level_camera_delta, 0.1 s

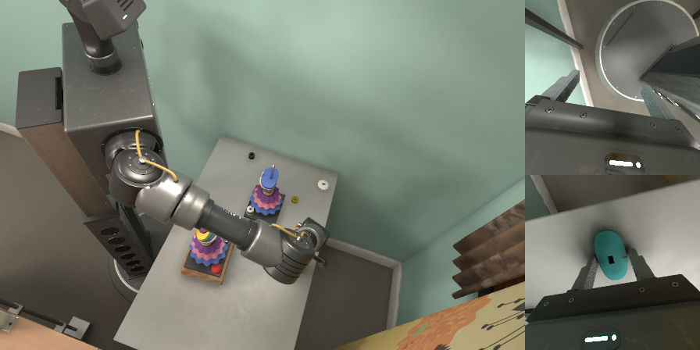R 233 1212 387, 0 100 0, -29 0 -96, 57. L -360 1388 774, 35 93 -12, -68 16 -72, 110. Base. Camera 1967, 8 84 53, 100 -9 0

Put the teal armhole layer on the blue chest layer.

R500500500500500500488 L500500500 B500500500
